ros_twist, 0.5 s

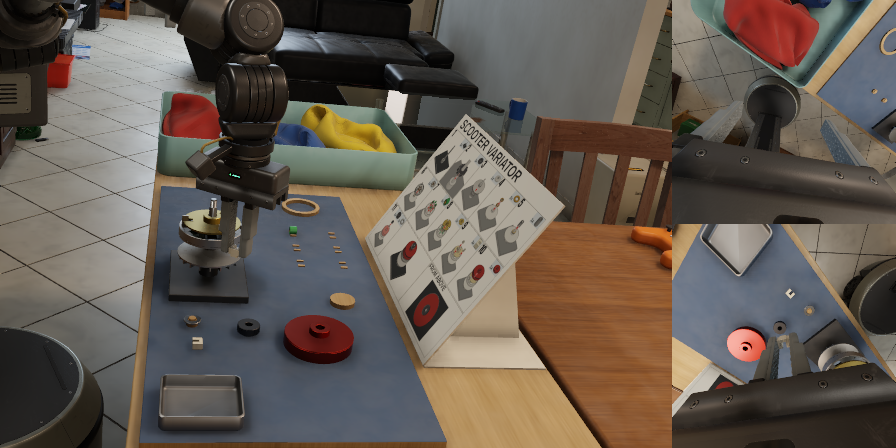R 245 -732 161, 0 1 -100, -61 79 1, 16. L 386 -28 324, 0 0 -100, 0 -100 0, 110. Base. Camera -190 -1580 623, 52 75 -40, 85 -52 13

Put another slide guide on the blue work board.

right_twist: {linear: {x: -0.029, y: -0.079, z: -0.107}, angular: {x: 0.00, y: 0.00, z: 0.00}}
right_gripper: {position: 0.013}
left_twist: {linear: {x: 0.000, y: 0.000, z: 0.000}, angular: {x: 0.00, y: 0.00, z: 0.00}}
left_gripper: {position: 0.110}
cmd_vel: {linear: {x: 0.000, y: 0.000}, angular: {z: 0.000}}
